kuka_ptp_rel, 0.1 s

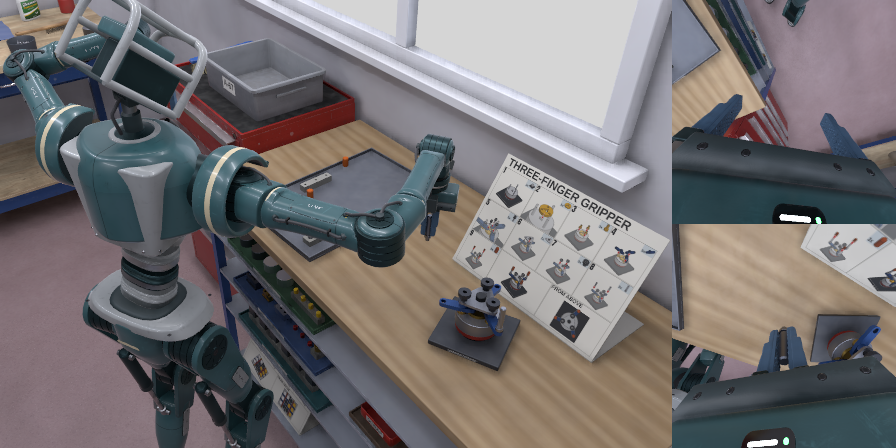R joints 77 97 -73 101 -87 94 -7, 332 -535 167, 0 0 -100, 19 -98 0, 11. L joints 118 64 -88 124 -64 105 -91, 330 248 297, 0 0 -100, -42 91 0, 110. Torso joints 468. Base. Camera -762 -862 1023, 71 37 -60, 45 -89 -1

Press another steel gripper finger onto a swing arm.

R: PTP_REL {A1 -0.41, A2 0.15, A3 0.38, A4 -4.28, A5 0.03, A6 0.30, A7 -3.54}
R: GRIP(0.2)
